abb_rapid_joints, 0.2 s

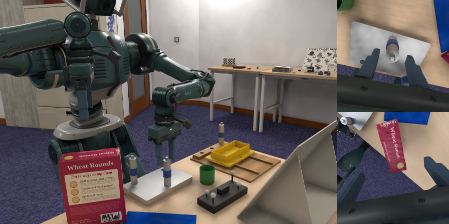R joints 105 65 -85 125 -74 101 9, 350 -251 1072, 0 0 -100, 80 -60 0, 110. L joints 67 15 -84 98 67 -93 81, 395 -5 858, 0 0 -100, 0 -100 0, 48. Torso joints 403. Base. Camera 992 -625 1249, -66 70 -26, 73 68 -3
T_ROB_R: MoveAbsJ [104.8,64.8,-85.5,124.8,-74.3,100.9,8.8], vmax, fine, tool0;
T_ROB_R: g_MoveTo 110.0;
T_ROB_L: MoveAbsJ [66.6,14.8,-83.8,97.7,67.5,-92.7,81.1], vmax, fine, tool0;
T_ROB_L: g_MoveTo 48.0;
Set_torso [402.9];
Set_base [0.0,0.0,0.0];

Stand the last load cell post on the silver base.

T_ROB_L: MoveAbsJ [68.9,14.8,-81.4,99.4,70.3,-96.0,82.0], vmax, fine, tool0;
